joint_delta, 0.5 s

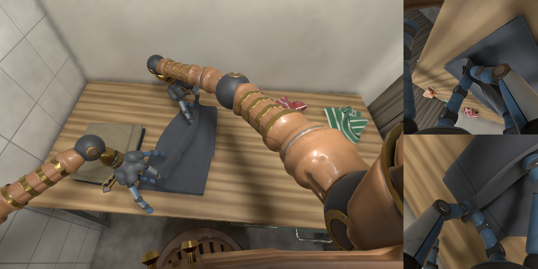R joints 3 66 -84 39 52 -104 -33, 784 -161 876, -19 -52 -83, 28 78 -56, 2, tips 0 -10 178, 116 1 177, 1 12 178, -115 0 177. L joints 70 59 -115 124 78 -68 -54, 418 87 899, -20 -52 -83, 28 78 -56, 0, tips 0 12 178, 115 0 177, -1 -7 178, -115 0 177. Torso joints 431. Base. Head -15 57. Camera 105 -16 1662, 52 -14 -84, -26 -97 0

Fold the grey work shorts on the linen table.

R471497498453494518488498t500519487i500499500m499472480r500500499 L518487476466503519453499t500481488i501500500m501527480r499500500 B500500500
